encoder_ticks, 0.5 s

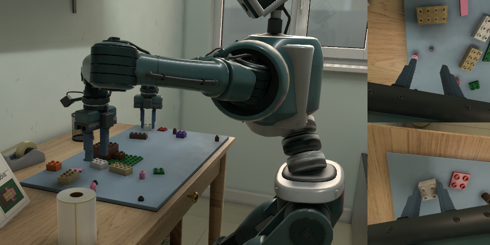R joints 85 48 -98 67 -88 78 -89, 555 -371 32, 0 0 -100, -95 -32 0, 31. L joints 103 53 -109 111 -85 80 -133, 429 229 102, 0 0 -100, -17 -99 0, 48. Torso joints 306. Base. Camera -134 1160 449, 32 -92 -23, -94 -34 4
3019,2599,932,2814,1042,2935,1030,31,3225,2649,811,3308,1080,2953,530,48,306,0,0,2048

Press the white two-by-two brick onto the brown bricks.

3070,2611,947,2880,1045,2992,1039,0,3225,2649,811,3308,1080,2953,530,48,306,0,0,2048
